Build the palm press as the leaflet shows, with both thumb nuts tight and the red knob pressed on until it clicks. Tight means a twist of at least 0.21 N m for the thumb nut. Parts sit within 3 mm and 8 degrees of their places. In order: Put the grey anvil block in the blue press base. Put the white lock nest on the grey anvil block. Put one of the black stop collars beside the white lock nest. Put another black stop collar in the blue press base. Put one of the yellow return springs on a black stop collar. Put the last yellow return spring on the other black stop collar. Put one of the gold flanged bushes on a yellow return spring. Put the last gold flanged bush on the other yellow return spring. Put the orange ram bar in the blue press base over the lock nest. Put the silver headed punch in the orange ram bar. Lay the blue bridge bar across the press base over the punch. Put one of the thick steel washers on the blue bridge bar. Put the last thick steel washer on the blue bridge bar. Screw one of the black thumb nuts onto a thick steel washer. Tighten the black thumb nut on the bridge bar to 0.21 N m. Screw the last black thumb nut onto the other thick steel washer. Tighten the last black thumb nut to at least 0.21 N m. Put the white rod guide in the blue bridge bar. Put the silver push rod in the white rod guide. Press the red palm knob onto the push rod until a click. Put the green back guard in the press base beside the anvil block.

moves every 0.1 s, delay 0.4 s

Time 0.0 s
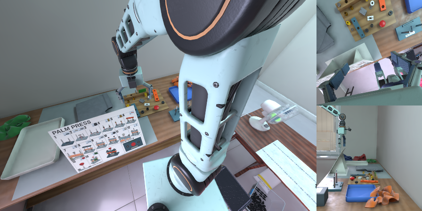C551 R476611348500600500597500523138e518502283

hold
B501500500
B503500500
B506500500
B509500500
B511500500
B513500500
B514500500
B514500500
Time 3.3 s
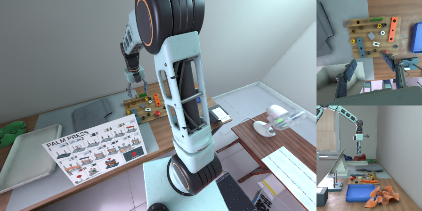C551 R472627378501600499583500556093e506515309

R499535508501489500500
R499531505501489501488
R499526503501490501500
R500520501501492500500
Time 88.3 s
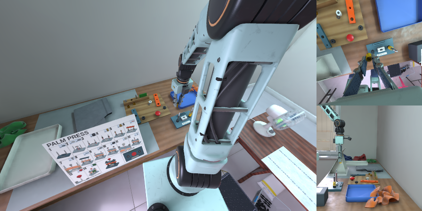C551 R538632360499600500592501540019e532504293

R499511500
R499507500
R500503501
hold
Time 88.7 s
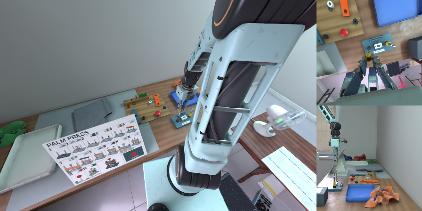C551 R543638356500600500591500541019e534504294

R500500500
hold
hold
hold
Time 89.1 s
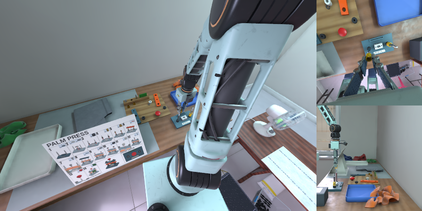C551 R543642356500600500591500541019e534505297

R500501500
R500504500
R500506500
R500506500
R500505501
R500505501
R500506500
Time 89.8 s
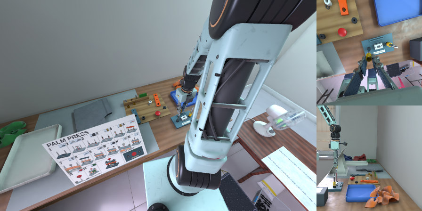C551 R543642356500600500591500541019e534506297

R500506500
R500505500
R500505500
R500505500
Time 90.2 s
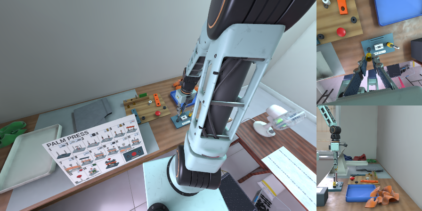C551 R543645356500600500591500541019e534506300

R500505500
R500504500
R500503500
hold
